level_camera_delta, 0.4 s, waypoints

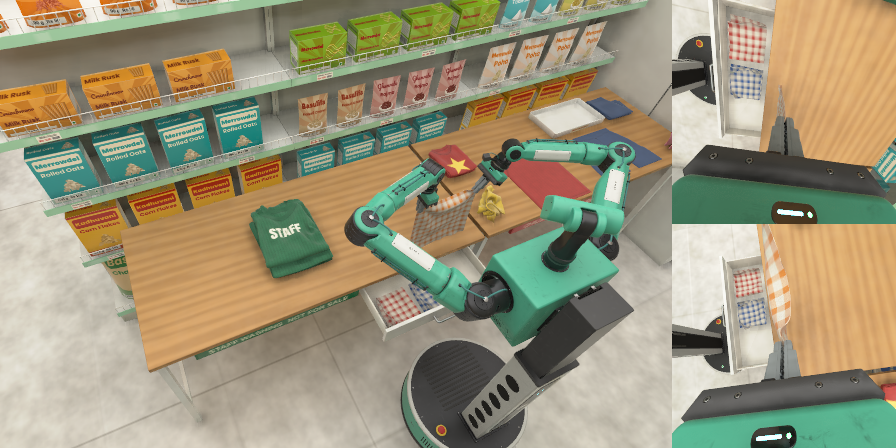R 620 1240 1211, -47 86 -18, -43 -4 90, 2. L 376 1236 1095, 0 100 4, -43 -4 90, 2. Base. Camera 2359, 3 77 63, 100 -4 0

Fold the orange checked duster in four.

R497540518493500505498 L489540516494499500498 B500500500
